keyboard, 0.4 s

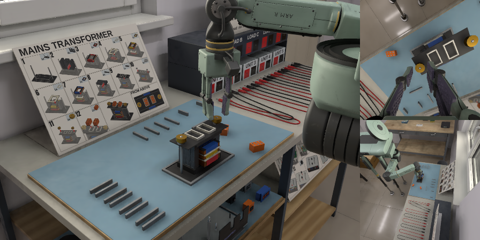R 90 374 824, 0 100 0, -95 0 -32, 33. Base. Camera 512, 0 44 90, 100 0 0

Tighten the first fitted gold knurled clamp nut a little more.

> f11 s2 z3
